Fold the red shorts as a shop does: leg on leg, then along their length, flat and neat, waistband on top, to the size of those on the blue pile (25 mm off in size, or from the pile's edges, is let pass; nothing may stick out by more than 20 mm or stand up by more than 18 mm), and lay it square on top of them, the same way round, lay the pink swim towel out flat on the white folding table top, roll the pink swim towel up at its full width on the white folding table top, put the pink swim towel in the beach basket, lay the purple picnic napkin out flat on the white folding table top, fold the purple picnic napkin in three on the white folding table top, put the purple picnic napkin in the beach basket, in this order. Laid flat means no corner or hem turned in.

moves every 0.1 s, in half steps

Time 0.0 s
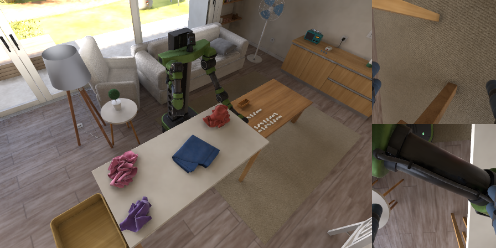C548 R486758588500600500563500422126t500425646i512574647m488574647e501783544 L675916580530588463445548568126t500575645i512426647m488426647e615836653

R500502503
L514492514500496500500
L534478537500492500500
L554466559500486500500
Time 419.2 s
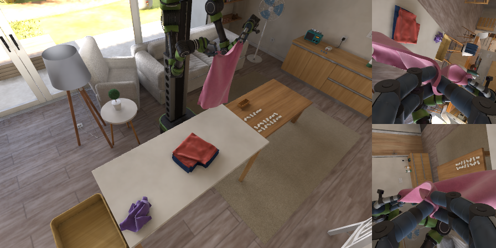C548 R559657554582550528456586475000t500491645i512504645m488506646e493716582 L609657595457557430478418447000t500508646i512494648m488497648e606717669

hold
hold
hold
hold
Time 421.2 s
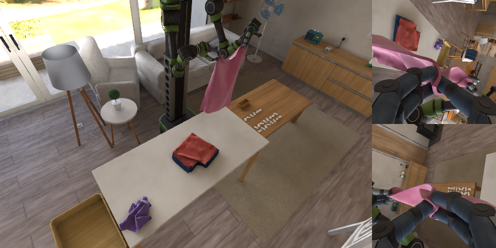C548 R564662548588545513471575440000t500491645i512505646m488505646e494717584 L614662588462557428478418447000t500508646i512494648m488497648e604718669

R516518488466496486500 L515518483498496497500
R513516487466494486500 L514518486
R513516487466494486500 L513518487500496497500
R512516486464494487500 L514516486500496497500
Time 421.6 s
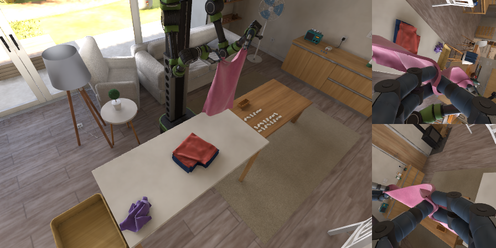C548 R566665545591540508479564426000t500491645i512505646m488505646e495718585 L617665585464558427478418447000t500508646i512494648m488497648e603718669

R513516484464496487500 L514516486499496496500
R513518484466496486500 L514516486
R514518486466496486500 L514518486498498497500
R514518486466496486500 L514518486499496498500
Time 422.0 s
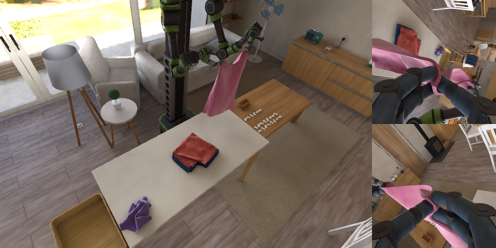C548 R568667542594534503485550415000t500491645i512505646m488505646e495718585 L619667582466558426477418447000t500508646i512494648m488497648e602718669

R513516487464498490500 L513516487498496497500
R511516489464500493500 L511516489
R511516491463502496500 L510516490498496497500
R511518491463502496500 L510516490
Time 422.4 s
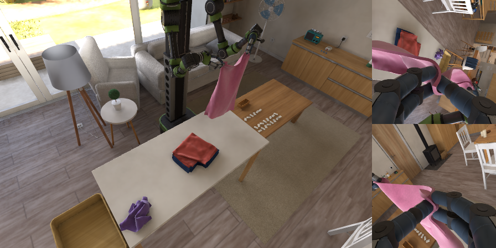C548 R570670539595530497487532406000t500491645i512505646m488505646e495718586 L621670580468558425477418447000t500508646i512494648m488497648e602719669

R509516493463504496500 L511516491498496497500
R508516491465504494500 L511516491
R508516491465504494500 L511516491500496497500
R510518490465504494500 L511516491500496497500
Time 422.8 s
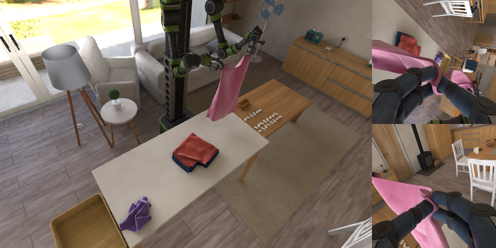C548 R572672537596525489485514402000t500491645i512506646m488505646e496719587 L623672578470558424477418447000t500508646i512494648m488497648e601719670

R511518491465504497500 L511516491498496497500
R511518491465504497500 L511516491
R509516493463504496500 L511516491498498497500
R508516491463502496500 L509516493
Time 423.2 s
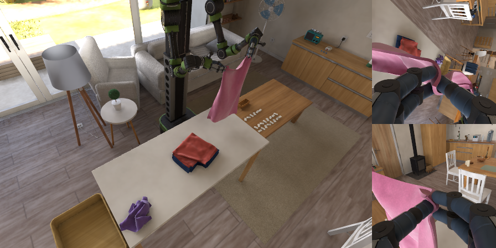C548 R574675535596520483483495402000t500491645i512506646m488504646e496720589 L625675575472557423476418448000t500508646i512494648m488497648e600719670

R508516491463502496500 L509516493499496496500
R510518490463504496500 L508516491
R510518490465504494500 L510516490498496497500
R510518490465504494500 L510516490499496498500
